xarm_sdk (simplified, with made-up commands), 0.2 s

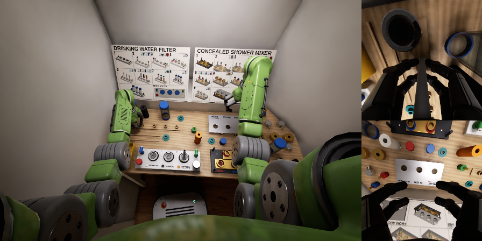R 510 -341 216, 0 0 -100, 4 100 0, 53, tips 19 -34 134, 18 34 133, -18 34 133, -18 -35 134. L 581 203 36, 0 0 -100, 94 -34 0, 10, tips 18 13 147, 18 -13 147, -18 -6 147, -18 8 147. Base. Camera 101 -9 842, 51 -6 -86, -12 -99 0
right.set_servo_cartesian([510.3, -340.6, 216.4, -179.9, -0.1, 177.6])
right.set_gripper_position(355)
right.move_thumb(18.6, -34.2, 133.8)
right.move_index(18.4, 34.4, 133.5)
right.move_middle(-18.4, 34.0, 133.1)
right.move_ring(-18.4, -34.8, 133.9)
left.set_servo_cartesian([580.9, 203.2, 36.3, 180.0, -0.1, 70.3])
left.set_gripper_position(68)
left.move_thumb(18.3, 13.2, 146.8)
left.move_index(18.4, -12.9, 147.1)
left.move_middle(-18.4, -6.1, 147.2)
left.move_ring(-18.4, 8.4, 147.1)
base.move(0.0, 0.0, 0.0)

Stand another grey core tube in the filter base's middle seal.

right.set_servo_cartesian([510.6, -340.5, 216.4, -180.0, -0.1, 177.6])
right.set_gripper_position(354)
right.move_thumb(18.6, -34.1, 133.8)
right.move_index(18.4, 34.4, 133.4)
right.move_middle(-18.4, 34.0, 133.2)
right.move_ring(-18.4, -34.5, 133.9)
left.set_servo_cartesian([581.9, 204.0, 56.3, 179.9, -0.1, 70.3])
left.set_gripper_position(0)
left.move_thumb(18.3, 8.2, 144.8)
left.move_index(18.4, -5.4, 144.1)
left.move_middle(-18.4, -0.7, 143.7)
left.move_ring(-18.4, 2.9, 143.6)
